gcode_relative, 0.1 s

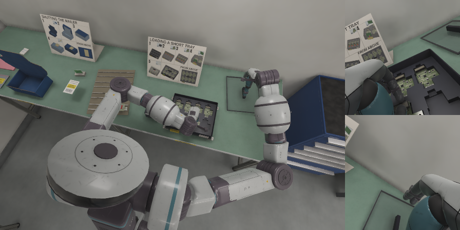R 788 -484 238, 0 0 -100, 100 0 0, 119, tips 21 -14 152, 30 130 154, 6 130 155. L 575 -228 50, 14 -11 -98, -99 -10 -13, 0, tips 24 -44 134, 27 -71 135, 9 -55 81. Base. Camera 103 -201 1112, 39 11 -91, 25 -97 -1

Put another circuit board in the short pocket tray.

T2 G91 G1 X0.0 Y-0.3 Z-2.8
